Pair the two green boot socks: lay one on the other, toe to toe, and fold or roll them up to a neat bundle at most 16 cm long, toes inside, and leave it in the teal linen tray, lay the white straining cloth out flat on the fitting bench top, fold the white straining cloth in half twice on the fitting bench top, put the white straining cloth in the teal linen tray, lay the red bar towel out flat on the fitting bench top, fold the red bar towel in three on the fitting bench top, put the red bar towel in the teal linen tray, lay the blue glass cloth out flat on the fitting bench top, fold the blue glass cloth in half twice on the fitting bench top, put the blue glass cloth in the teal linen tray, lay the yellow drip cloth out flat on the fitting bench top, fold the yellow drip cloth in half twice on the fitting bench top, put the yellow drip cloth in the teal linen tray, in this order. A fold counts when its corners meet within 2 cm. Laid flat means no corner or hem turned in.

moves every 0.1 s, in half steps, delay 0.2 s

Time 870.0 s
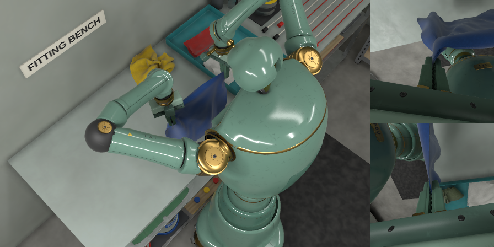C561 R546811474514597481430523568002e610737514 L493812422516597481594491534003e463735358

R581508429500472493500 L578508424492526499500
R570514440500472490500 L564516432489530498500
R534514472 L526518465
R488514504 L488516504494508495500
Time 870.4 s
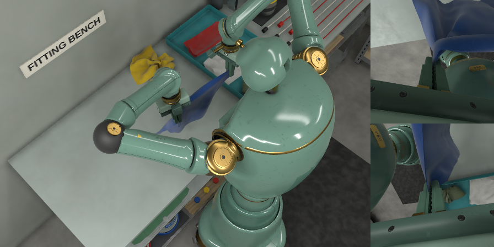C561 R552808470508598483431518570002e612736516 L502808419513598486592493538003e465734357

R486512515496496495500 L490510517496504498500 B499497499
R502500509498500501500 L508496511500500503500
R508494497501504504500 L512494503
R500496493 L506496498501498502500
